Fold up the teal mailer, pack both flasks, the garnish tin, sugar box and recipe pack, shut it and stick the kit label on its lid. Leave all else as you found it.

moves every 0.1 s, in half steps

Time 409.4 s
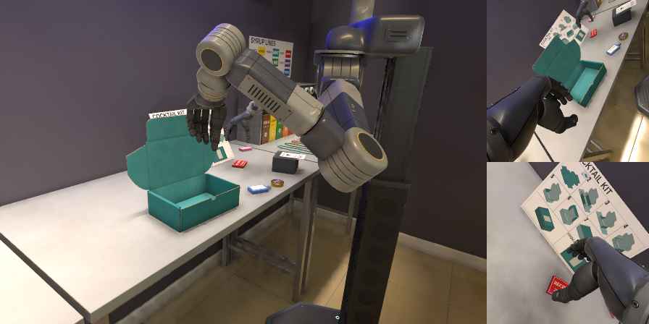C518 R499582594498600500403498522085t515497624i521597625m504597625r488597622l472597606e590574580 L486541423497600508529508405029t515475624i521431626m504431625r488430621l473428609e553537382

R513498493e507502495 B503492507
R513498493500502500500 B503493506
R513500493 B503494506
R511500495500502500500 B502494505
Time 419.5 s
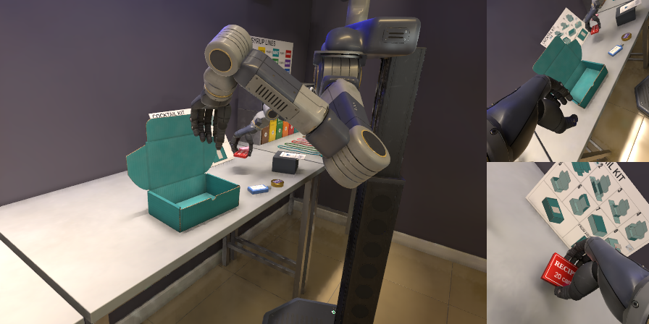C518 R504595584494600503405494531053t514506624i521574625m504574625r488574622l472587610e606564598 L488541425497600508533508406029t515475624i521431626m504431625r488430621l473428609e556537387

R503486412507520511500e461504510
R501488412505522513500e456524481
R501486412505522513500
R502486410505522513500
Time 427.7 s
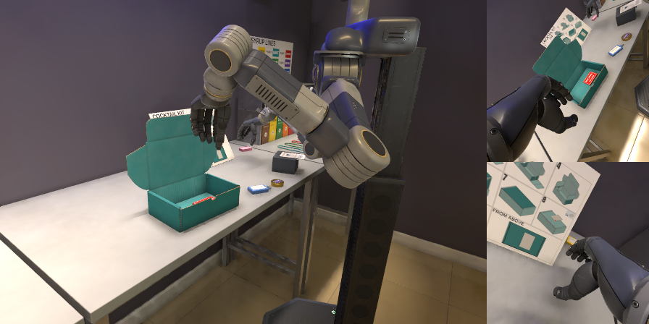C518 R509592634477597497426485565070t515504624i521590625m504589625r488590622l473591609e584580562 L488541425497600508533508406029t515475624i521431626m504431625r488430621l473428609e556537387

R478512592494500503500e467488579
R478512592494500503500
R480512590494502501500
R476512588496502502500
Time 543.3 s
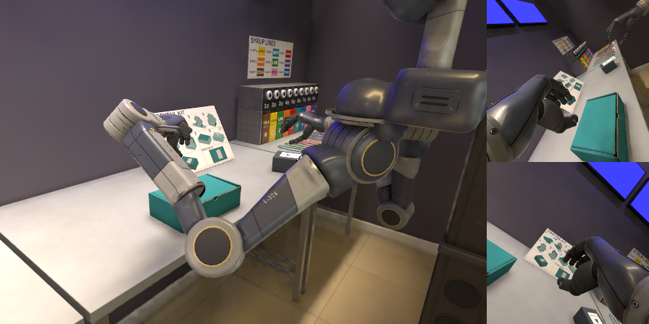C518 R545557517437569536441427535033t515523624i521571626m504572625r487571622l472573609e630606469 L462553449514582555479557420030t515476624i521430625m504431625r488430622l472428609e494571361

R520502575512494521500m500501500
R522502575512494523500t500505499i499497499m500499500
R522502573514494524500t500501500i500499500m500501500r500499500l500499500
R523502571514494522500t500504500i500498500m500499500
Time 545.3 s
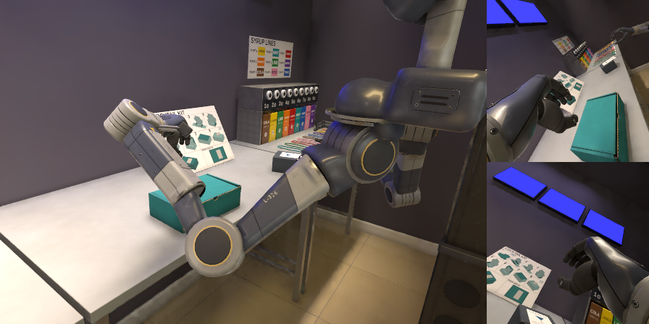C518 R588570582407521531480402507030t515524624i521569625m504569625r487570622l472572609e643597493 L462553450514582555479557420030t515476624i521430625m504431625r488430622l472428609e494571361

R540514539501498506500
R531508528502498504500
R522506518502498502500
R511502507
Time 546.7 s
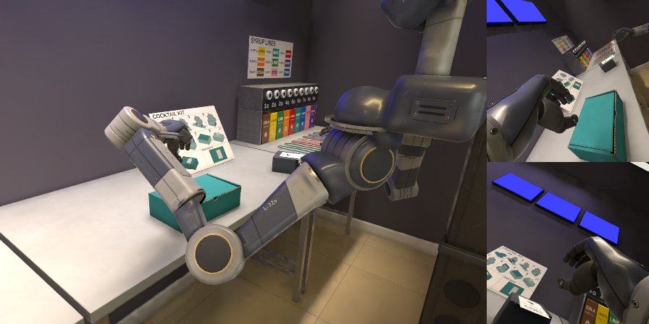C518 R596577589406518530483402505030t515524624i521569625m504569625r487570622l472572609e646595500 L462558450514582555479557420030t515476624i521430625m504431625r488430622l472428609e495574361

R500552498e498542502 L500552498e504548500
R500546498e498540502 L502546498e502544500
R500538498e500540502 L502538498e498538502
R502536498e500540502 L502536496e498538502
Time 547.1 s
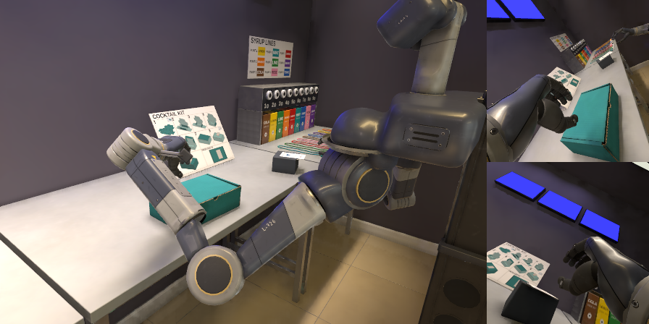C518 R595587589406518530483402505030t515524624i521569625m504569625r487570622l472572609e645604500 L462568450514582555479557420030t515476624i521430625m504431625r488430622l472428609e495584361

R502540498e500540502 L500540498e500540502
R500540498e500540502 L500540498e500540502
R500538498e500540502 L502538498e498540502
R500528498e500540502 L502530498e496534502
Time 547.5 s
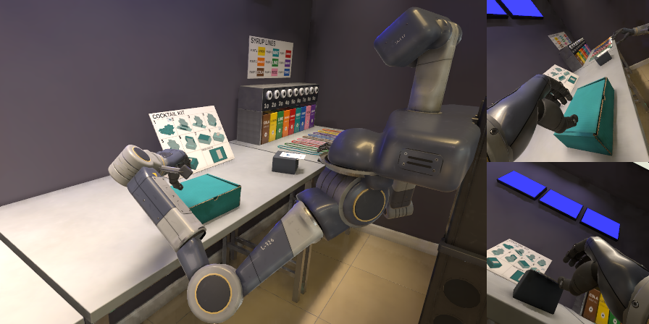C518 R595596589406518530483402505030t515524624i521569625m504569625r487570622l472572609e645613500 L462577450514582555479557420030t515476624i521430625m504431625r488430622l472428609e495593361

R502514498e502528502 L500514498e494520501
R502502498 L500502498
hold
hold
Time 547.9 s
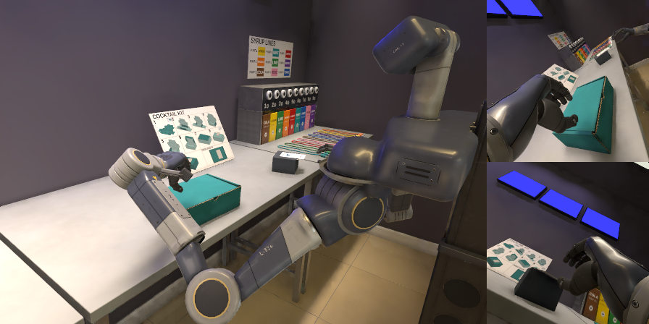C518 R596597589406518530483402505030t515524624i521569625m504569625r487570622l472572609e646617500 L462578450514582555479557420030t515476624i521430625m504431625r488430622l472428609e494596361

hold
R492502501
R483504504
R475508507
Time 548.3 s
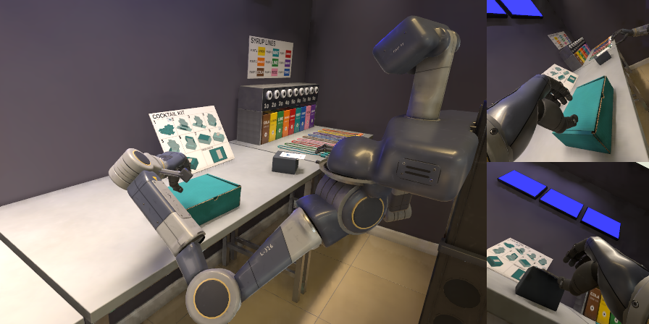C518 R593598590406518530483402505030t515524624i521569625m504569625r487570622l472572609e645617501 L462578450514582555479557420030t515476624i521430625m504431625r488430622l472428609e494596361

R471508509
R467508509
R467508509t500499500m500501500r500499500l500499500
R465506508t500504500i500498500m500499500
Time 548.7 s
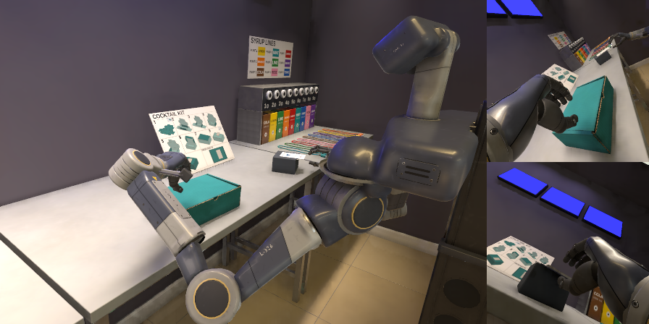C518 R586600592406518530483402505030t515524624i521569625m504570625r487569622l472572609e642616503 L462578450514582555479557420030t515476624i521430625m504431625r488430622l472428609e494596361

R467504510t500502500m500497500r500498500l500498500
R471502509t500504500i500498500m500499500
R475500505t500501500i500498500m500498500r500498500l501498500
R481498504t500503500i500498500m500499500
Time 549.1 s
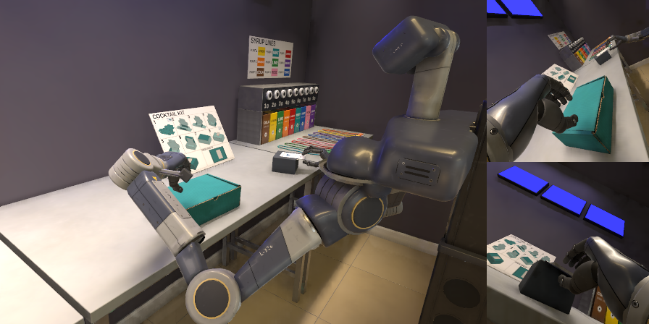C518 R579601594406518530483402505024t515528624i521567625m504567625r487567622l472570609e638615506 L462578450514582555479557420030t515476624i521430625m504431625r488430622l472428609e494596361

R488498503500500502500t500499500i500499500
R494498501t500504499i500498499
Rt500499500i500501500
Ri500501500
hold
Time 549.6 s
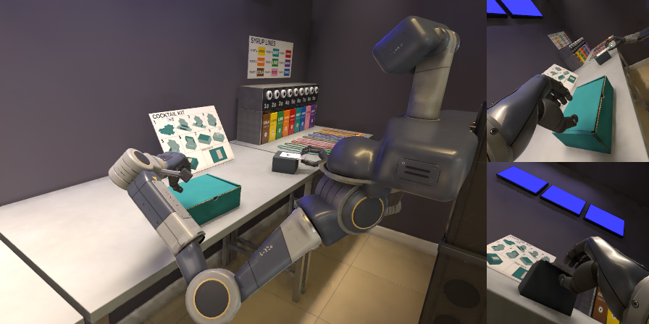C518 R578601595406517530484401505023t515528624i521566625m504567625r487567622l473569609e637615506 L462578450514582555479557420030t515476624i521430625m504431625r488430622l472428609e494596361

hold
R502500496500500498500t500503500i500496500m500496500r500495500l500495500
hold
Rt500504500i500496500m500496500r500495500l500495500
Rt500503500i500496500m500496500r500495500l500495500
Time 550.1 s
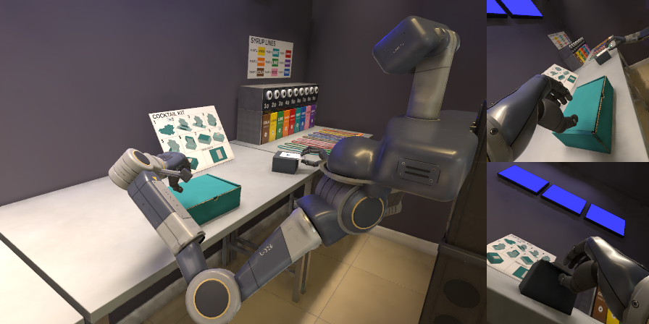C518 R578601595406518530483402505017t515531624i521562625m504563625r487562622l473564609e638615506 L462578450514582555479557420030t515476624i521430625m504431625r488430622l472428609e494596361

Rt500503500i500496500m500496500r500495500l500495500
Rt500503500i500496500m500496500r500495500l500495500
Rt499503500i500496500m500496500r500494500l500494500
Rt499503500i500496500m500496500r500494500l500494500
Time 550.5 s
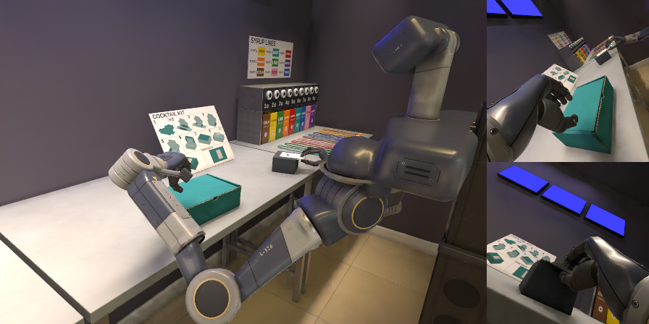C518 R578601595406518530483402505008t515535624i521558625m504558625r487556622l472558609e638615506 L462578450514582555479557420030t515476624i521430625m504431625r488430622l472428609e494596361

Rt500503500i500495500m500495500r500499500
Rt500504500i500495500m500495500
Rt500504500i500497500m499500500
Rt500504500i500500499m500501499
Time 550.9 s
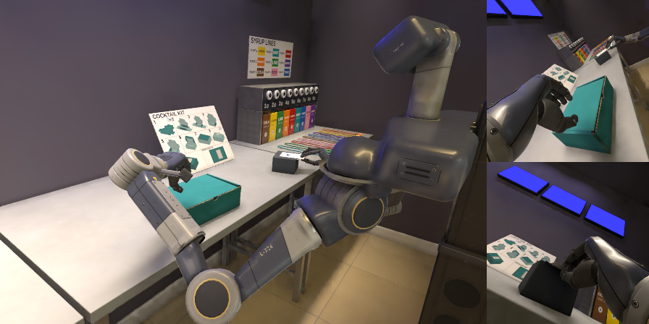C518 R578600594406518530483402505000t515539624i521554626m504554626r487555622l473553609e638615506 L462578449514582555479557420030t515476624i521430625m504431625r488430622l472428609e494596361

Rt500504500
R500500500t500501500i500496499m500498500r500499499l500496500
R498500500t501507497i499492498m500496499r500498499
Rt501513494i499489496m500494498
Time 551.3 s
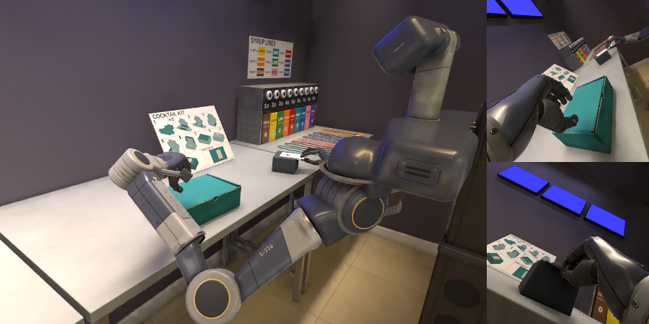C518 R578601595406518530483402505000t515541624i521554626m504555625r487554622l472550610e638615506 L462578450514582555479557420030t515476624i521430625m504431625r488430622l472428609e494596361

Rt502515494i499489496
R500500500t502515494r501498499
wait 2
Rr500499500
R502496500500502498500
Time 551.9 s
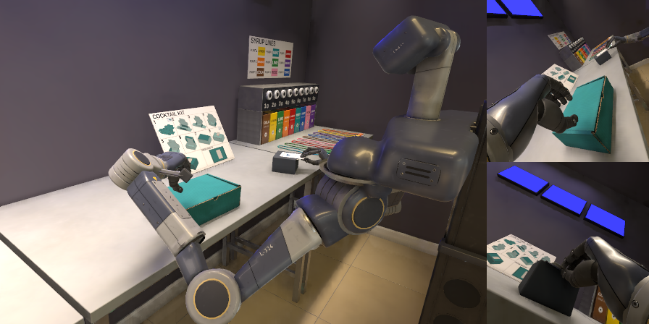C518 R578600595406518530483402505000t515542623i522553626m504554625r488553621l472549609e638615506 L462578450514582555479557420030t515476624i521430625m504431625r488430622l472428609e494596361

R504492498
R504490498
R506488499e510496501
R508488497
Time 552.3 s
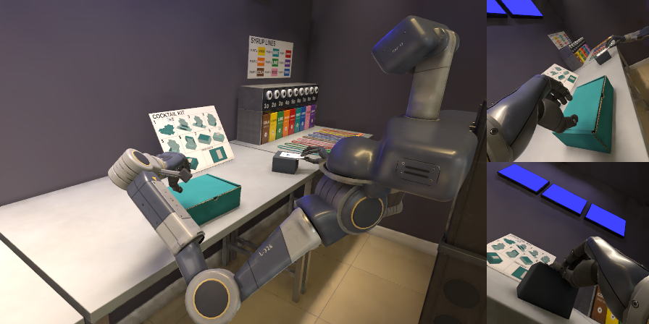C518 R578599595407519530482402505000t515542623i522552625m504553625r488553621l472549609e639615506 L462578450514582555479557420030t515476624i521430625m504431625r488430622l472428609e494596361

R508486497
R508486497
R504488496
R504488496
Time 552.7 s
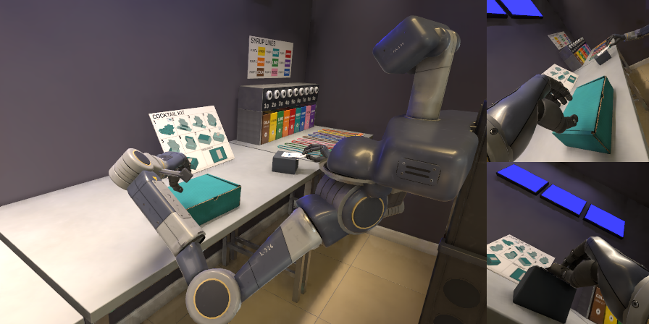C518 R579596594407518531482402505000t515542623i522552625m504553625r488553621l472549609e640615506 L462578450514582555479557420030t515476624i521430625m504431625r488430622l472428609e494596361

R504488496
R504486496
R504488496
R504490498
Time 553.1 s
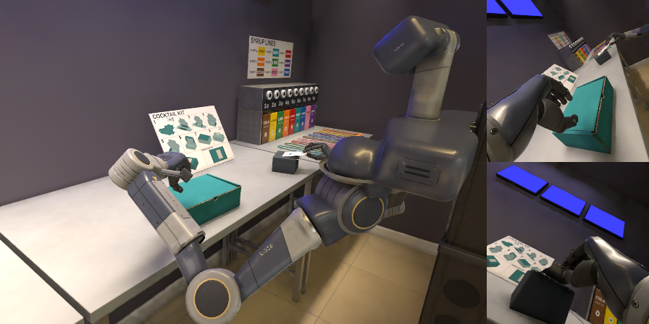C518 R580594594407518530482402505000t515542623i522552625m504553625r488553621l472549609e640615505 L462578450514582555479557420030t515476624i521430625m504431625r488430622l472428609e494596361

hold
R502496498
hold
hold
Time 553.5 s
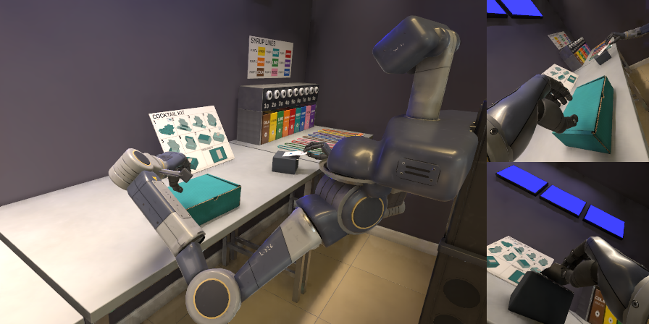C518 R580593594407518530482402505000t515542623i522552625m504553625r488553621l472549609e640615505 L462578450514582555479557420030t515476624i521430625m504431625r488430622l472428609e494596361

R502482496
R502462496500498502500
R503444494
R501438490
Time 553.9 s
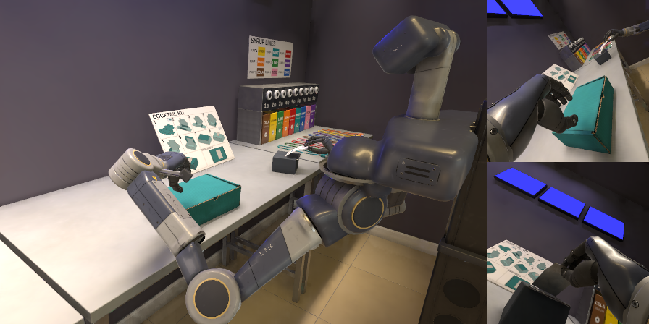C518 R580585593406518530483402505000t515542623i522552625m504553625r488553621l472549609e641614506 L462578450514582555479557420030t515476624i521430625m504431625r488430622l472428609e494596361

R494444477500502500500e511506489
R482456462500504500500
R471472449498504498500
R466480440498506498500
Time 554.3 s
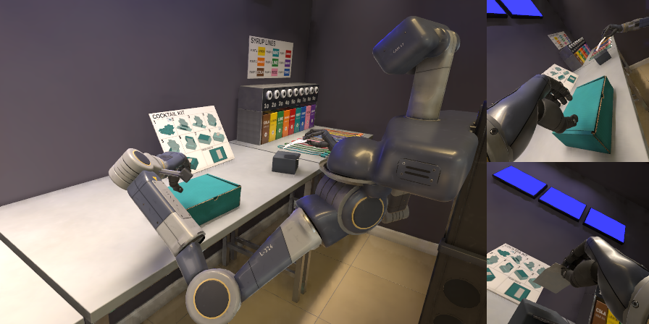C518 R576577585407520532482402506000t515542623i522552625m504553625r488553621l472549609e642618501 L462578450514582555479557420030t515476624i521430625m504431625r488430622l472428609e494596361

R466484442500506498500
R471486451500504498500e498518466
R478490463
R487492474500502500500
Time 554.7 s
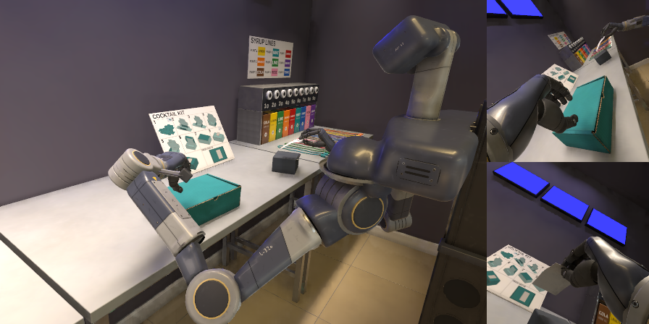C518 R570574576409521535480402507000t515542623i522552625m504553625r488553621l472549609e641622493 L462578449514582555479557420030t515476624i521430625m504431625r488430622l472428609e494596361

R494496485
hold
hold
hold
hold
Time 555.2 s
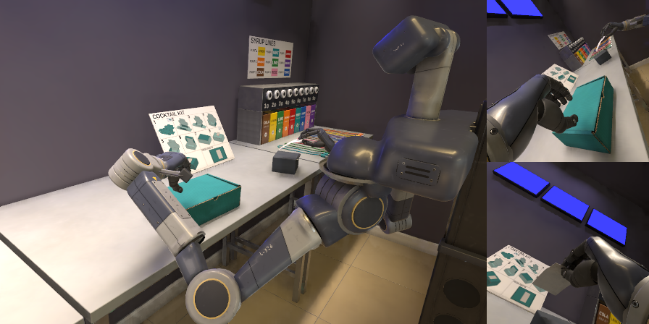C518 R569574575409521535480402507000t515542623i522552625m504553625r488553621l472549609e641623492 L462578450514582555479557420030t515476624i521430625m504431625r488430622l472428609e494596361

R492498481500502498500 L500500502t500499500l500501500
R480496462498504496500t502512495i499490496m501496498r500499500 L497500508r500501500l500502500
R468494444497504494500 L495502513498498500500t500495499i500502500m500501500
R461494433495504491500e498514464 L492504517t500498500i500503500m500502500r500502500l500502500
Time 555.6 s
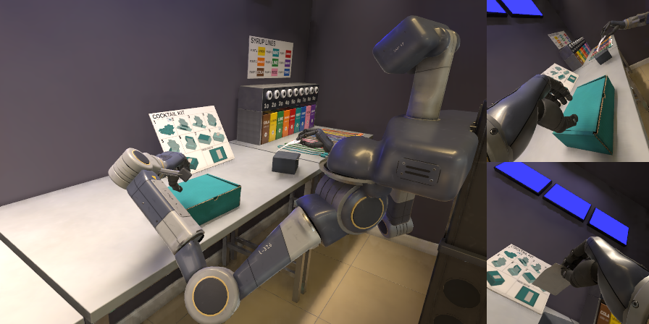C518 R565574568410524537478403509000t515542623i522552625m504553625r488552621l472549609e640626487 L461579451514583555480556420028t515474624i521431625m504431625r488431621l472429609e494595362

R457494429495506489500 L492504517t500495499
R457494429497506490500 L490502517500498502500t500500501i500502500m500502500r500502500l500502500
R457492429497504492500 L492502517498498502500t500497500i500502500
R457492429497504492500 L492502519t500500501m500502500r500502500l500502500
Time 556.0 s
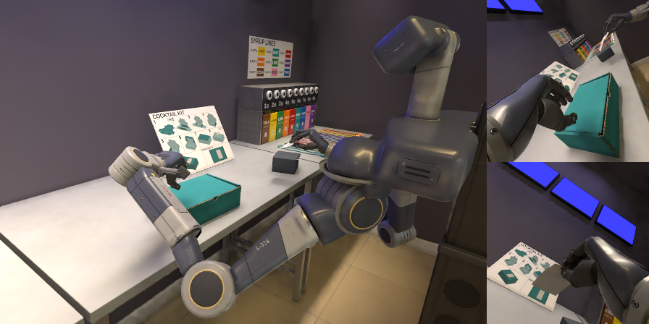C518 R555573552414532540471405513000t515542623i522552625m505553625r488552621l472549609e638629478 L459580455513583554480555419023t515471624i521434625m504433625r488433621l472431609e492594364

R455494429497506492500 L492502519t500496499i500502500
R453496431497506492500 L492502519500498502500t500501500i500499500m499500500r500502500l500502500
R453496435497504494500 L492504517498498502500t500501500i500501500m500501500
R451498436498504498500 L492502517i500499500m501500500r500502500l500502500
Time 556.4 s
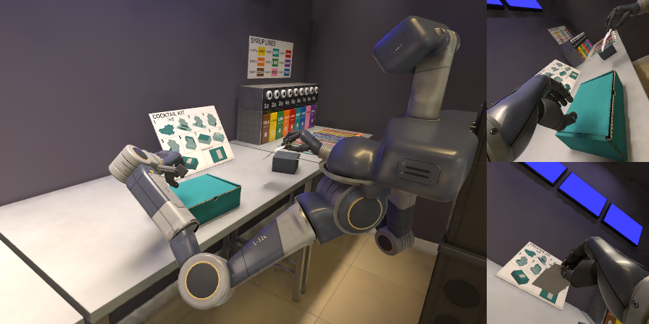C518 R545572537418538542466407517000t515542623i522552625m505553625r488552621l472549609e633631471 L456581460512584553481554418021t515470624i521435625m504434625r488435621l472433609e490592367

R446498438498506498500 L492502519498498500500t500495499i500503500m500501500
R444498438 L492502519t500498500m500503500
R446500438500504498500 L492502519500498502500t500494498i500503499m500502499l500501500
R448502440500506498500 L494502519500498502500t500500501i500502500m500503500r500502500l500502500
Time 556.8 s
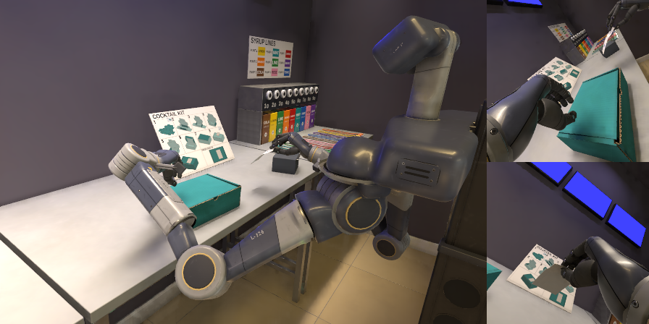C518 R532572524420540544465408519000t515542623i522552625m505553625r488552621l472549609e629631467 L454581464511585552482553417015t515467624i521438625m504437625r488437621l473435609e489590370

R448500440 L494502519t500497500i500502500m500501500
R446498440500504500500 L492502519498498500500t500501501m500502501l500502500
R444500442500506500500 L492502519t500496499i500502500m500501500
R442502443500506500500 L492502517498498502500t501491497i500504499m500503499r500502500l500501500
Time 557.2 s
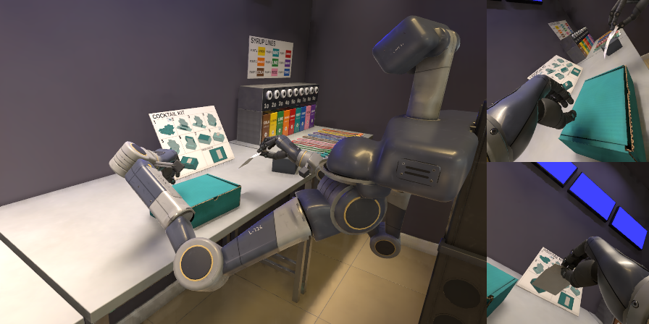C518 R520572511422540547465408520000t515542623i522552625m505553625r488552621l472549609e624631471 L452582468511585551483553417012t515466624i521440625m504439625r488438621l473437609e487589373

R439506447502506504500 L492502519t500499500i500499500m500501500l500501500
R436510455505508507500e458492532 L494502519t500498500i500501500m500502500l500502500
R432514458505508507500 L494504519498498500500t499503501i500499500m500499500
R432516460505506507500 L492504519t500495498i500504499m500502499r500502500l500502500
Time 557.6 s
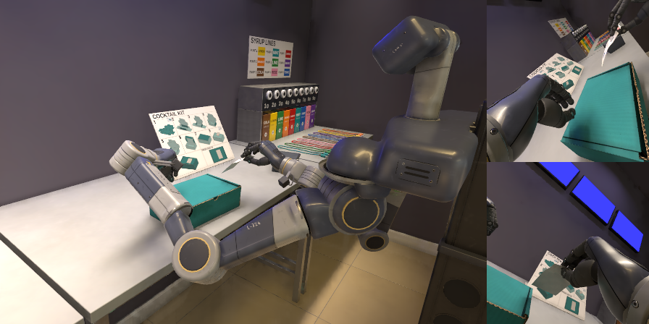C518 R505575500423537552469407520000t515542623i522552625m505553625r488552621l472549609e615629478 L450583472510586550483551416006t515462623i521441625m504440625r488440621l473439609e486587377

R432516460505506509500 L492502517t500501500i500499500m500501500
R432516460505508509500 L494500517500498502500t500495499i500502500m500502500l500501500
R432516458505508507500 L494500519t500504501i500498500m500499500l500501500
R432514458505506507500 L492502519498498502500t501494498i500504499m500502499r500501500l500501500
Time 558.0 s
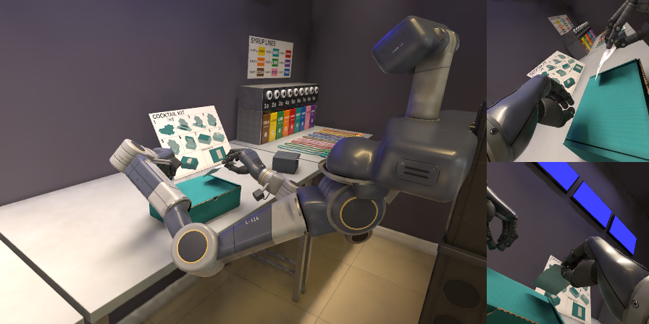C518 R490578492424530558476405518000t515542623i522552625m505553625r488552621l472549609e601625482 L447584477509586550484551415003t515460623i521442624m504442625r488442621l473440609e485585380

R440512463505506507500 L494502517t500503502i500501501m500502501
R451512469503506506500 L497502514t500499500i499500500m500501500r500501500l500501500
R464510476502504504500 L499500510t501489496i499505498m500503499
R476504483502502502500 L501498508t500499500i500501500m500501500
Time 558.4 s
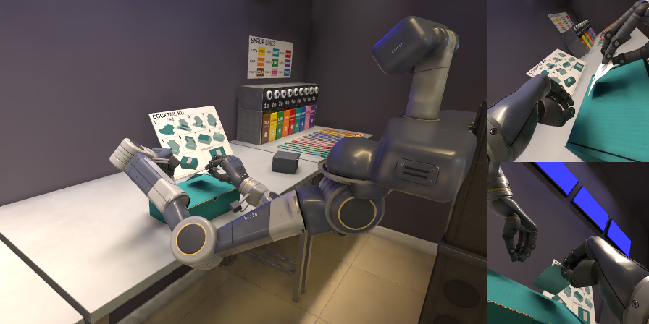C518 R478581485426525562481403516000t515542623i522552625m505553625r488552621l472549609e589620481 L445585480508587549484550415000t516457622i520444624m504443624r488443621l473441609e485583383

R489502493 Lt500493498i500505499m500503499
Lt502487494i500509497m500504498
Rt503512496i498489496m500495498r500499499 Lt500503501i500499500m500499500
Lt500508503i500499501m500498502
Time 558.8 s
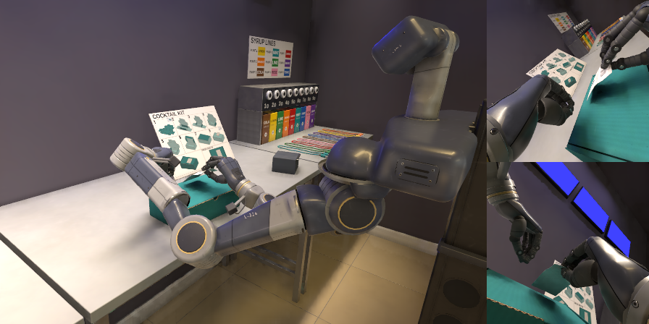C518 R476581484426524562481403515000t515542623i522552625m505553625r488552621l472549609e588619481 L445585480508587549484550415000t515455622i521445625m504446623r488443621l473441609e485583383

hold
L502498500
R504498502
hold
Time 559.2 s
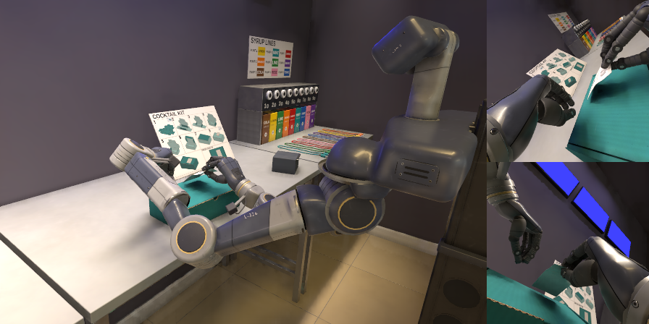C518 R476581484426525562481403515000t515542624i521551626m504553625r488551620l472549609e588619481 L445585480508587549484550415003t515462625i521444625m504444626r488443621l473441609e485583383

hold
hold
R502502500 L508500503
R500506498 L515500510
R498510498500500502500 L521500514498498500500
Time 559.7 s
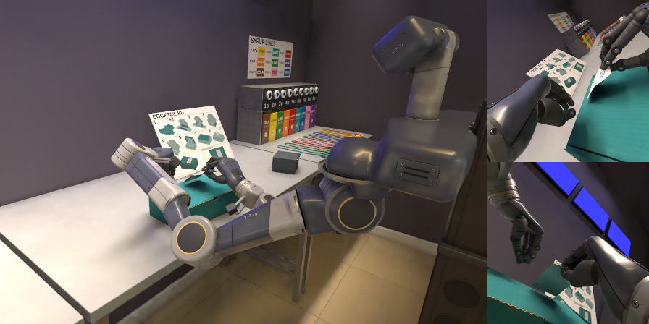C518 R476582484426525562481403515000t515542624i521551626m504553625r488551620l472549609e588619481 L446585481508587549484550415003t515462625i521444625m504444626r488443621l473441609e485584383

R500512500 L524500519
R504512498498500498500 L526502519
R509512495496500496500 L526502519
R509512493496500496500 L526502519
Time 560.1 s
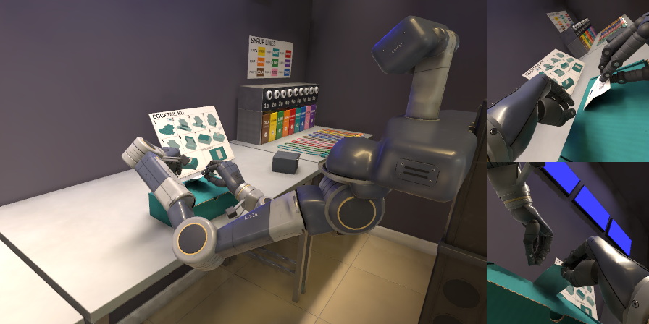C518 R476585484426526562480403517000t515542624i521551626m504553625r488551620l472549609e588620481 L451586485508587549485549414003t515462625i521444625m504444626r488443621l473441609e485585384

R509514493497500494500 L524502521
R509512495495500493500 L524502521
R509512495493500493500 L524504519
R509514495495500493500 L524504519
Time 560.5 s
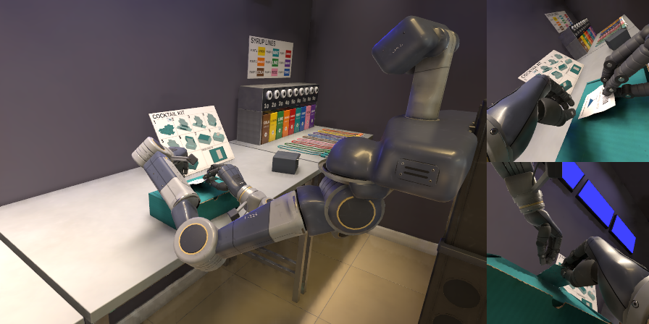C518 R477588482427532561475405520000t515542624i521551626m504553625r488551620l472549609e590621479 L456587490508587549485549414003t515462625i521444625m504444626r488443621l473441609e486586385

R508514497495500493500 L524504519
R506512499494500495500 L522506520
R506510499494500495500 L522510520e506510517
R506508499 L520510520
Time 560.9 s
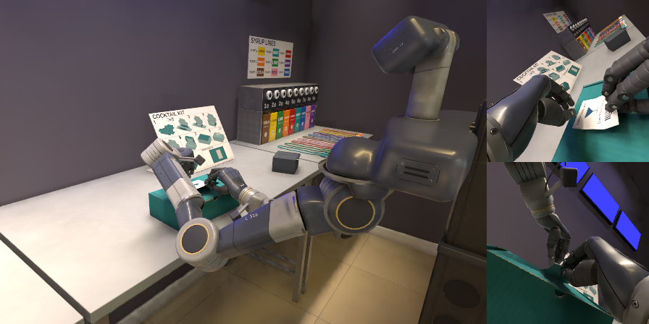C518 R478592482429538559471407524000t516542624i521550625m504553625r488551620l472549609e591622478 L460589494508587548485549414003t515462625i521444625m504444626r488443621l473441609e487588387

R504504498498500498500 L518506516
R504504500 L515502512
R504500500 L509502507
L506500505
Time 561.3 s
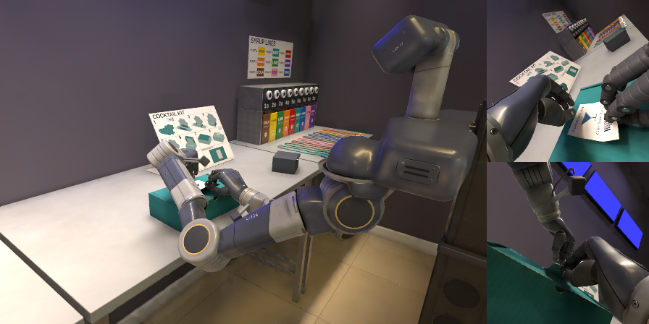C518 R479593481429539559470408525000t516542624i521550625m504552625r488551620l472549609e591622478 L462590497508587549485549414003t515462625i521444625m504444626r488443621l473441609e487588389

hold
hold
L504498498
hold
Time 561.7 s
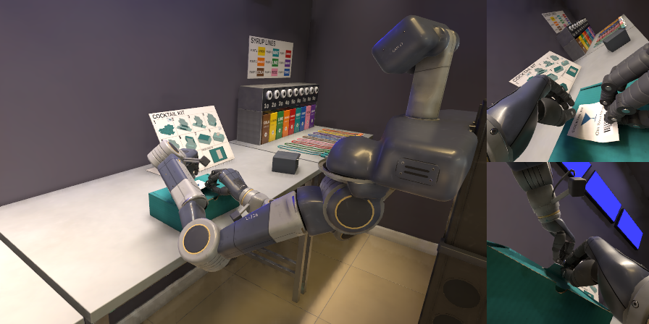C518 R479593481429539559470408525000t516542624i521550625m504552625r488551620l472549609e591622478 L463590497508587549485549414003t515462625i521444625m504444626r488443621l473441609e487589389

hold
L504502500
Rt501512495l500499499 L504506502500502500500
L504508502
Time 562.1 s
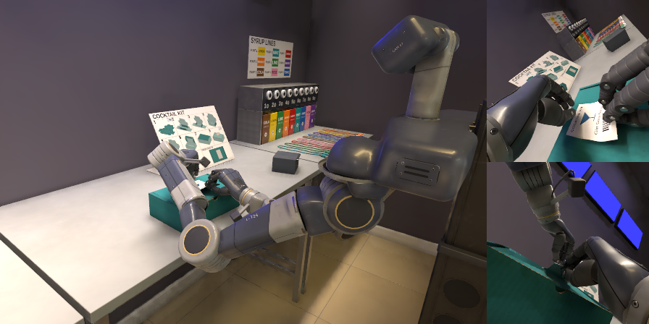C518 R479593481429539559470408525000t516542624i521550625m504552625r488551620l473549609e591622478 L463591497508587549485549414003t515462625i521444625m504444626r488443621l473441609e487589389

L504508500
L504510498
L504508498
L502506500
